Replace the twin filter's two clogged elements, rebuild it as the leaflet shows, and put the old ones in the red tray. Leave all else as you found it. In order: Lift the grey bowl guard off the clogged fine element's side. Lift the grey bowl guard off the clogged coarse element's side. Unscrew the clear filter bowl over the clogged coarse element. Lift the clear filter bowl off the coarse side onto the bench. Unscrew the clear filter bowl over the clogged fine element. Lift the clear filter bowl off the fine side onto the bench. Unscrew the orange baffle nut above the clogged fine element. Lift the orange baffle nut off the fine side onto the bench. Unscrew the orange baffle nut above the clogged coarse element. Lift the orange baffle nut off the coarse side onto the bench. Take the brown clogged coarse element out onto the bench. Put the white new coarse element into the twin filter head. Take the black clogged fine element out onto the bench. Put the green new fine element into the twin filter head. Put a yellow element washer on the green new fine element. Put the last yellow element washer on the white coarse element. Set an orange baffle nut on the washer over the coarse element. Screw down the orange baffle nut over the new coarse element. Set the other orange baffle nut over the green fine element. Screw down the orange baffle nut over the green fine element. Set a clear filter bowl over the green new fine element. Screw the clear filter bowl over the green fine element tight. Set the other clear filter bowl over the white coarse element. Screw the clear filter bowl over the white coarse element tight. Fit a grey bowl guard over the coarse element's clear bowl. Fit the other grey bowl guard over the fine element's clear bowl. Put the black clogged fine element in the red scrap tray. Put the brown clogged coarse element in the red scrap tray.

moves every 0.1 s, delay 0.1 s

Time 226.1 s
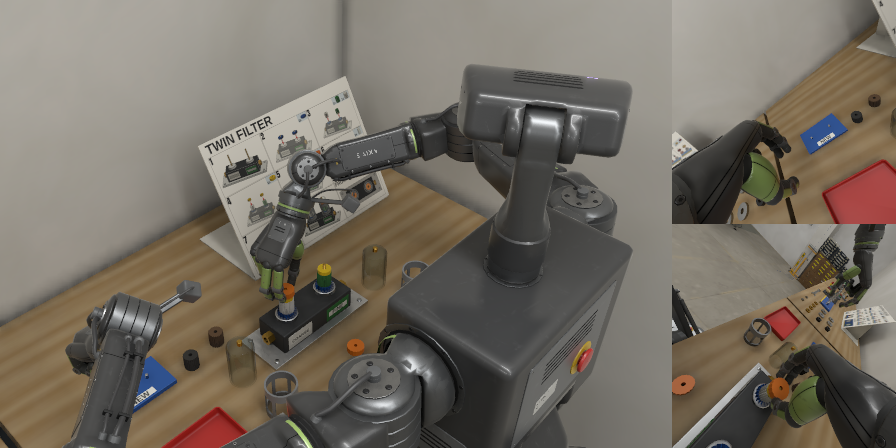C538 R477729490500600500450500414026t515526624i524567625m506566625r490543556l478541551e560667526 L420709425500600500571500430035t515478624i524428625m507428626r490460566l479461560e442662331

R501500500500491500500t500498500i500502500m500502500 L501499500
R502500500501483501500t500496500i500504500m500504500
R502500500501468501500t500496500i500504500m500504500
R501499500500454500500t500498500i500503500m500504500
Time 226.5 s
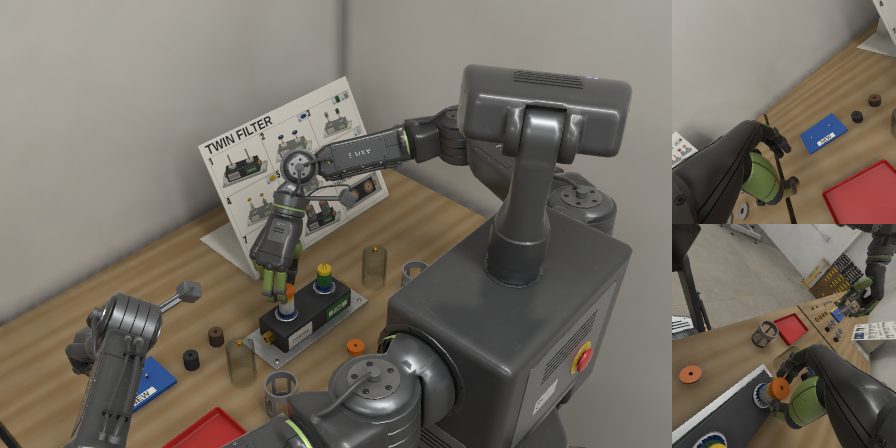C538 R477729491500600500483500401035t515522624i524572625m506570625r490543556l478541551e554669524 L420709425500600500571500430035t515478624i524428625m507428626r490460566l479461560e442662331

R500499499500448500500t500499500m500503500r500498502l500499501
R501499499500446500500t500499500i500501500r500499504l500499503
R502499500501446500500i500501500m500502500r500497504l501497504
R502498500501446500500r500499506l501499505
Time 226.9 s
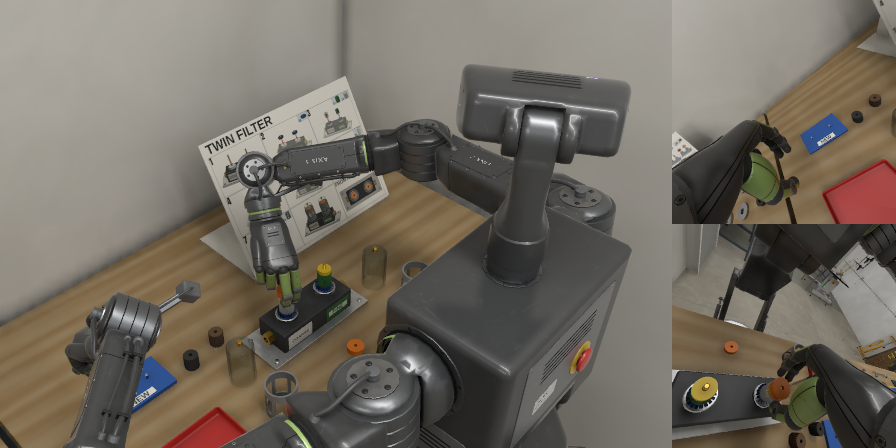C538 R477729490500600500549500413037t515521624i524573625m506573625r490541559l478540554e535669512 L419710425500600500571500430035t515478624i524428625m507428626r490460566l479461560e442662331

R502498500501446500500r500500504
R502498500501447500500r500500504l500500503
R502499500501447500500e479488478
R502499500501446500500r500500502l500500502
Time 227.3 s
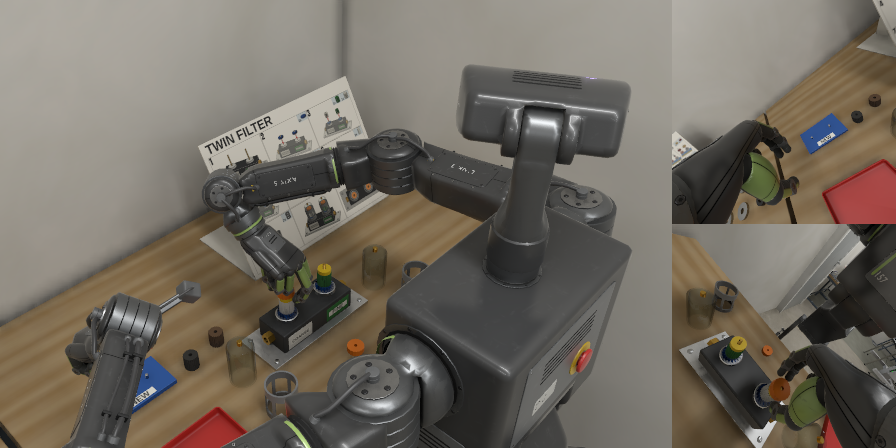C538 R477729490499600499596500474038t515521624i524574625m506574625r490540565l479539558e524666502 L420710425500600500571500430035t515478624i524428625m507428626r490460566l479461560e442662331

R502499500501446500500e494493492 Le499501501
R501498500501447500500r500500501e501499500
R501499501501448500500
R502500500500448500500
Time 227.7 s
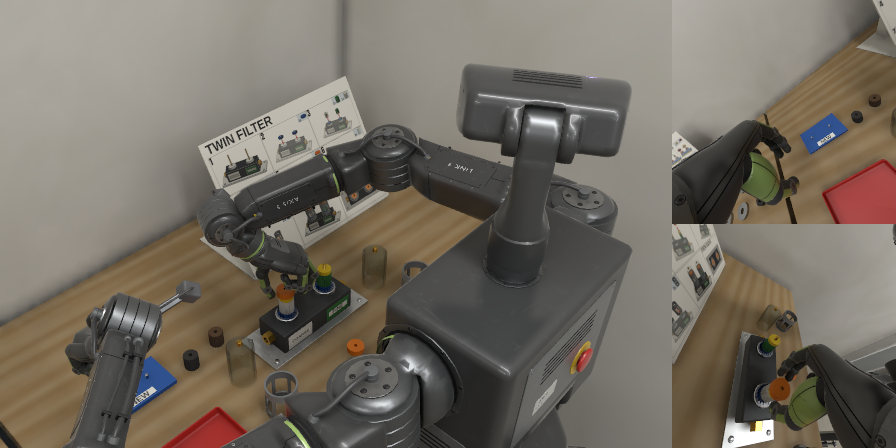C538 R477729490500600500586500551038t515521624i524574625m506574625r490540566l478539559e524663502 L420709425500600500571500430035t515478624i524428625m507428626r490460566l479461560e442662331

R502499500500448500500
R502498500500447500500
R501498500500448500500
R501499500500448500500
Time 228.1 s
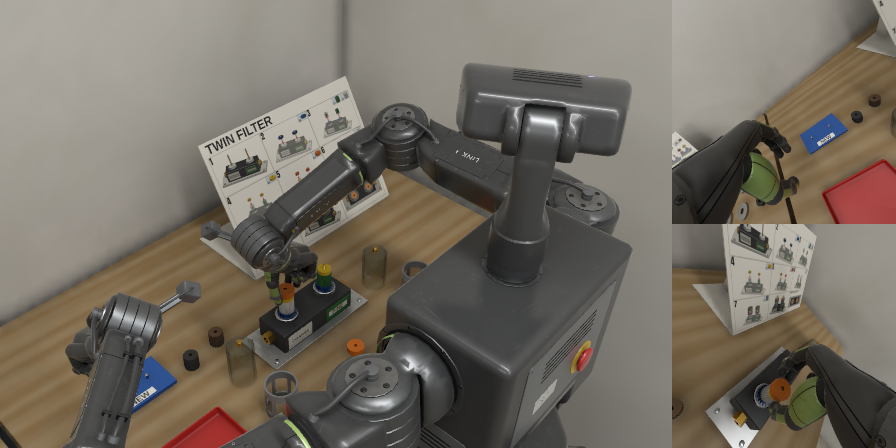C538 R477729490500600500525500597038t515521624i524574625m506574625r490540566l478539559e530655508 L420710425500600500571500430035t515478624i524428625m507428626r490460566l479461560e442662331

R502499500500448500500
R502499500500447500500
R502499500500447501500
R502499500500448501500
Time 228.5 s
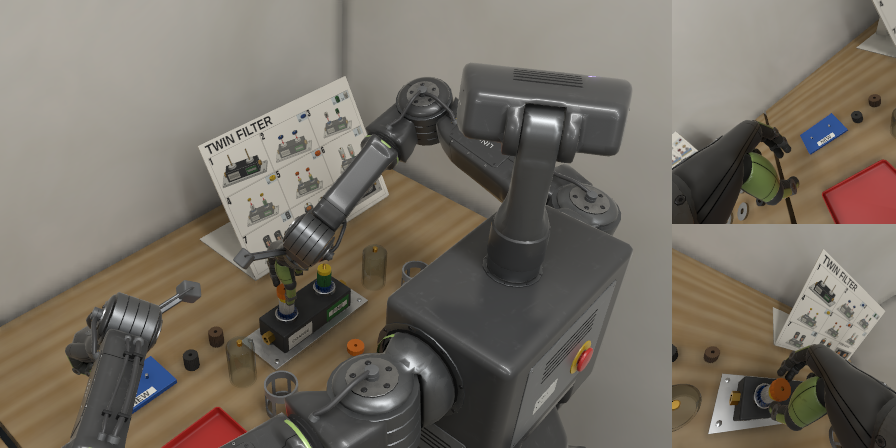C538 R477729490500600500449500586038t515521624i524574625m506574625r490540566l478539559e542649517 L420710425500600500571500430035t515478624i524428625m507428626r490460566l479461560e442662331

R501499500500447500500
R501499500500448500500
R501499501500449501500
R501499500499452500500e521483504
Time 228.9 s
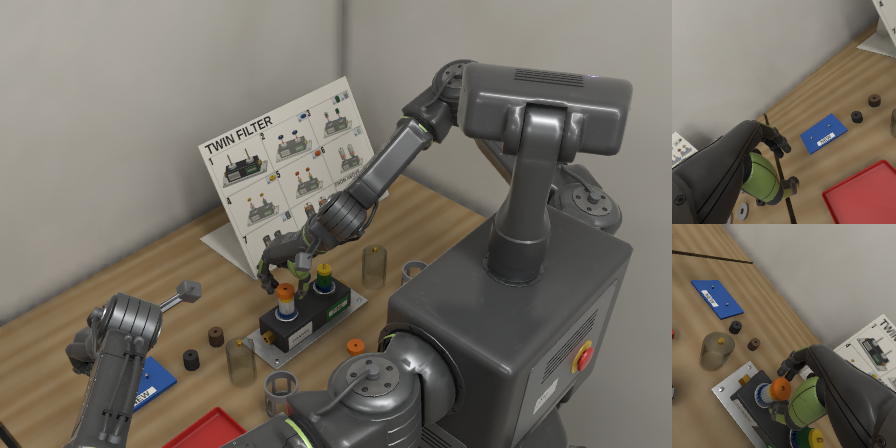C538 R478729490501600501403501526038t515521624i524574625m506574625r490540566l478539559e558646524 L420710425500600500571500430035t515478624i524428625m507428626r490460566l479461560e442662331

R500498501499468501500
R499497501499488502500
hold
hold
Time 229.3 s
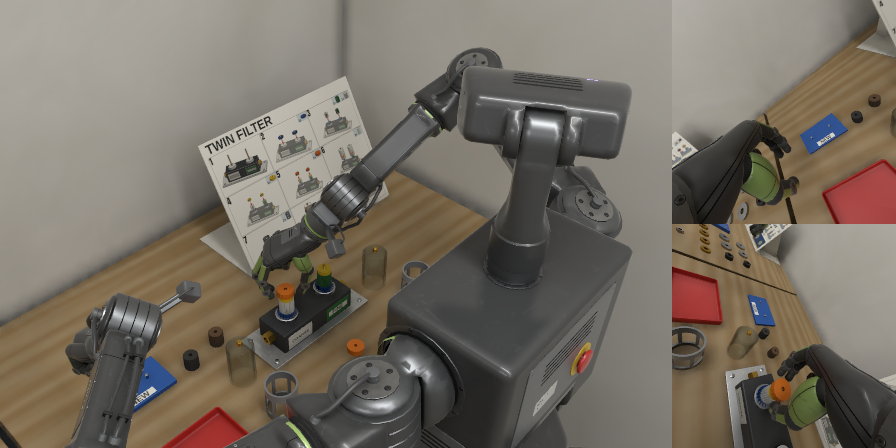C538 R478729490500600500400500497038t515521624i524574625m506574625r490540566l478539559e560642524 L420710425500600500571500430035t515478624i524428625m507428626r490460566l479461560e442663331

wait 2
R502499501t500504500i500495500m500496500
hold
R502499501i500495500m500496500
Rt500503500i500495500m500496500
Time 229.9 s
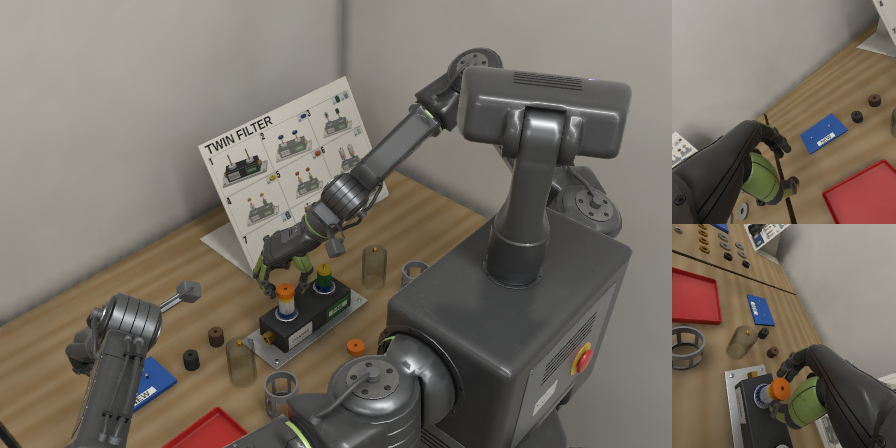C538 R478729490500600500400500498031t515524624i524569625m506570625r490540566l478539559e561642524 L420710425500600500571500430035t515478624i524428625m507428626r490460566l479461560e442663331

Ri500499500m500496500
R502499500500503500500t500498501m500496501
R502500500500520499500t500506499i499496499m500498499r500500499
R502500500500539499500t501514497i499492498m500495498r500500497l501500497e485515498
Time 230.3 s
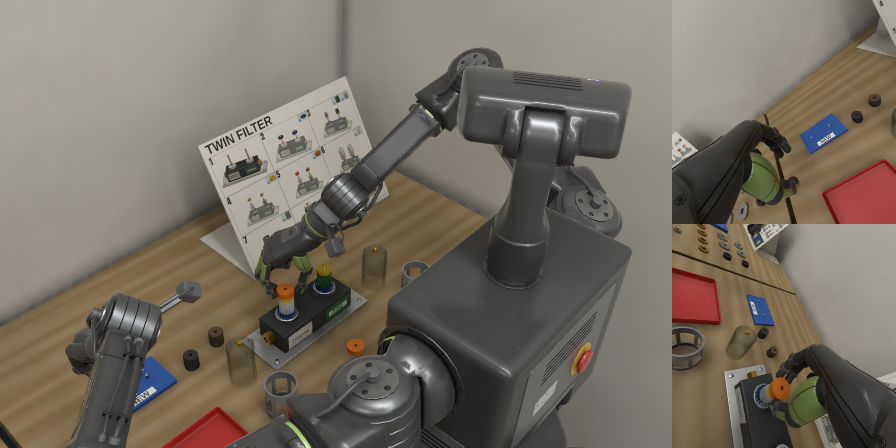C538 R478729490501600500400501509029t515524624i524568625m506567626r490540566l478539559e560644525 L420710425500600500571500430035t515478624i524428625m507428626r490460566l479461560e442663331

R501499500500550500500t502516496i499491498m500494497
R501499500500554501500t502516495i499490497m500492497r500500497
R501499500501555500500t502518495i498489497m500492497r500500497l501500498
R501498500501556500500r500500497l501500498e456509475
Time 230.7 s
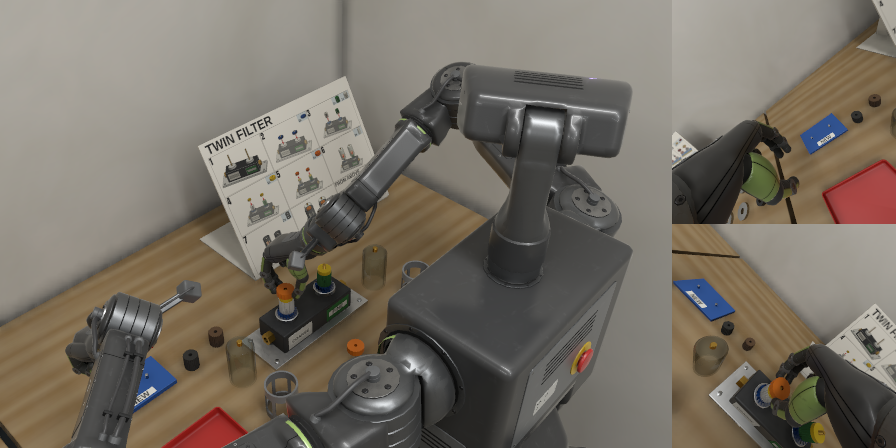C538 R478729490500600499435501576026t515526624i524567625m506566625r490540562l479539556e547650520 L420710425500600500571500430035t515478624i524428625m507428626r490460566l479461560e442663331

R501498500500555500500r500500497l500500498
R501498500500555500500r500500497l500500498
R501498500500556499500
R501499500500556499500r500501498l500501498e471513474
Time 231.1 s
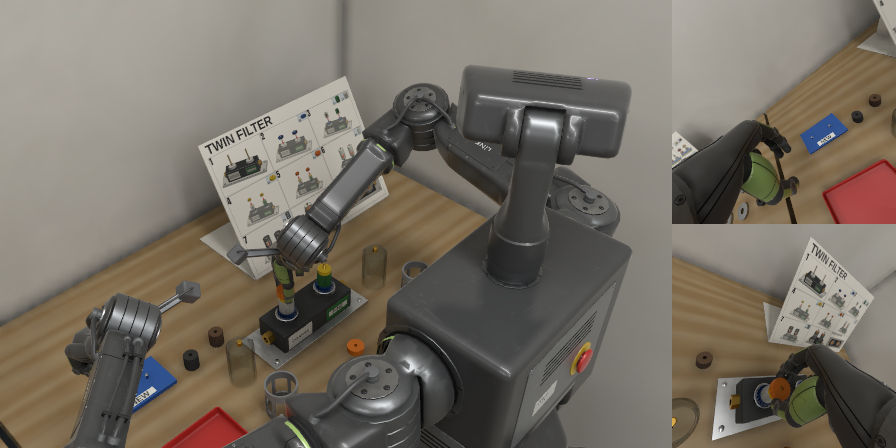C538 R478729490499600500499500600026t514526624i523566625m506566625r490540559l479539554e533655510 L420710425500600500571500430035t515478624i524428625m507428626r490460566l479461560e442663331

R501499500500555499500e475502474
R501498500500555500500
R501497500500555500500t504519494r499501499l500501499e487523487
R501498501500555500500
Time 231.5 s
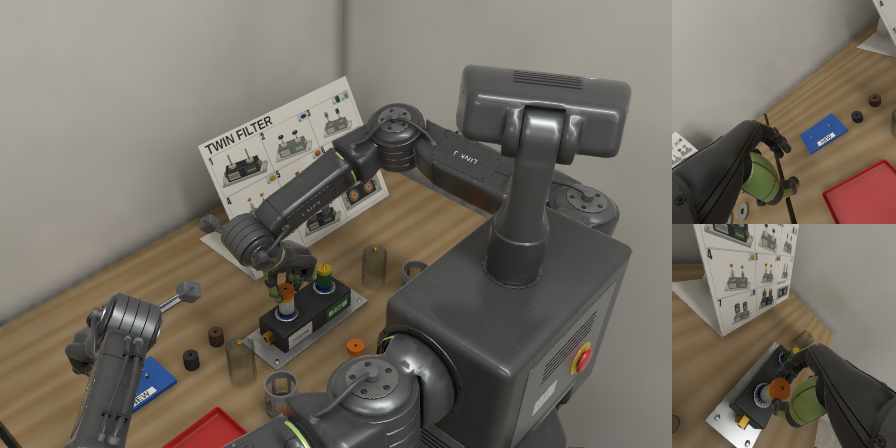C538 R477729490500600500579500561026t514526624i523567625m506567625r490541557l479541552e525660502 L420710425500600500571500430035t515478624i524428625m507428626r490460566l479461560e442663331

R501498501500555500500
R501498501500555500500t504518495r500501499l500501499
R502498501500554500500
R502498501500554501500e506502509
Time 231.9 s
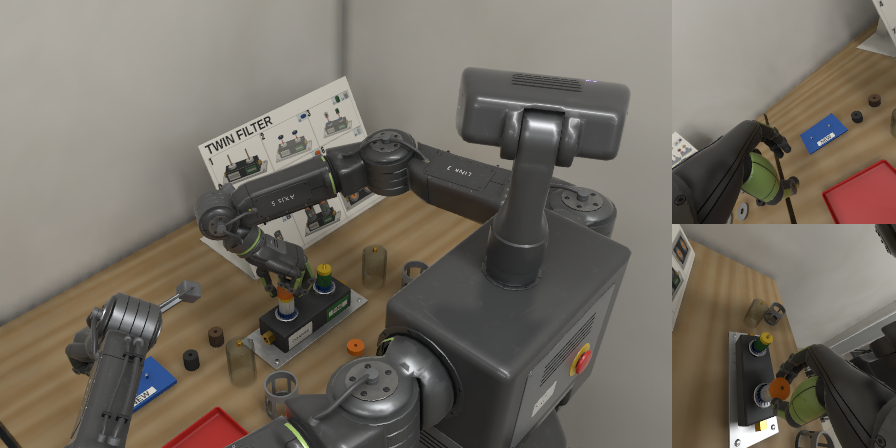C538 R477729490501600500599499485025t515526624i523567625m506566625r490542556l478542551e524668501 L420710425500600500571500430035t515478624i524428625m507428626r490460566l479461560e442663331

R502498501500555501500
R502497501500555501500
R502497501500556501500
R502497501500555501500
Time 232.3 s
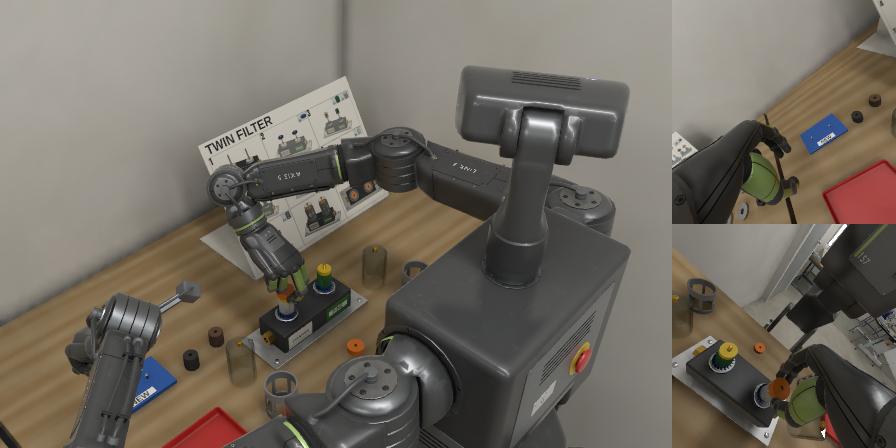C538 R477729490500600501565500424026t515526624i523567625m506566625r490542556l478542551e533669510 L419710425500600500571500430035t515478624i524428625m507428626r490460566l479461560e442663331

R502497501499555501500
R502497501499555501500
R502497501500555501500
R502497500500554501500
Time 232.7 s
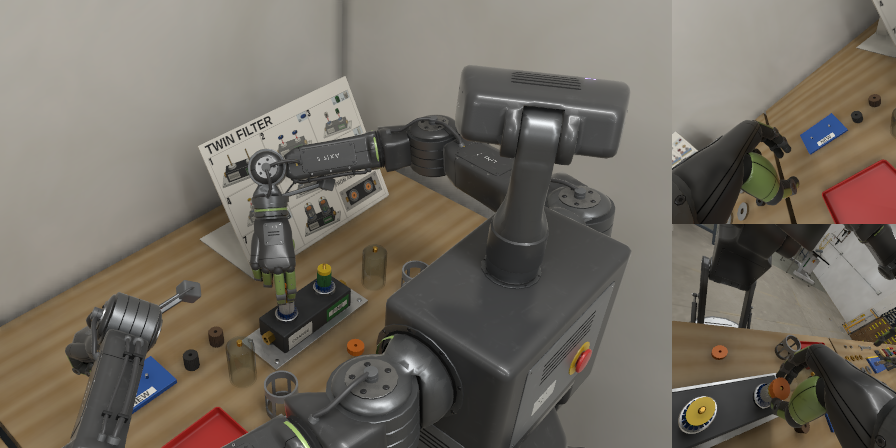C538 R477729490501600500490500401025t515526624i523567625m506566625r490542556l478542551e552669523 L420710425500600500571500430035t515478624i524428625m507428626r490460566l479461560e442663331

R502496500499537502500
R502496500499515502500
hold
hold
